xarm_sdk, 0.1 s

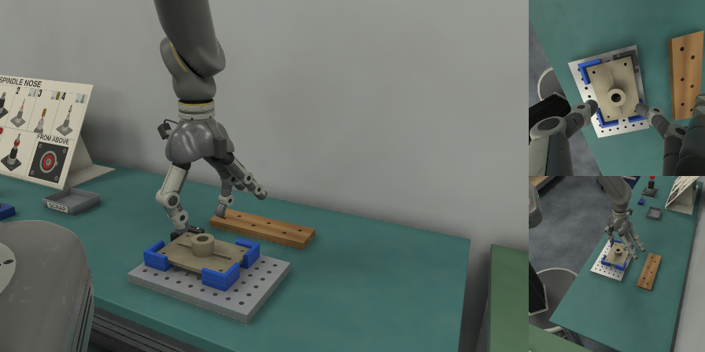R 490 -238 117, 0 0 -100, 53 -85 0, 63, tips 0 -44 176, 30 124 157, 0 42 178, -30 122 159. Base. Camera -211 -174 453, 91 -23 -35, -25 -97 1
arm.set_servo_cartesian([490.0, -238.4, 117.0, 179.8, 0.0, 32.2])
arm.set_gripper_position(354)
arm.move_thumb(0.0, -44.4, 175.9)
arm.move_index(30.3, 124.4, 157.2)
arm.move_middle(0.0, 42.3, 177.7)
arm.move_ring(-30.3, 122.4, 159.2)
base.move(0.0, 0.0, 0.0)

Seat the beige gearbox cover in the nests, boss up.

arm.set_servo_cartesian([490.1, -237.9, 151.5, 180.0, 0.1, 32.2])
arm.set_gripper_position(358)
arm.move_thumb(0.0, -44.8, 176.0)
arm.move_index(30.3, 124.3, 157.2)
arm.move_middle(0.0, 43.0, 177.7)
arm.move_ring(-30.3, 124.8, 156.2)
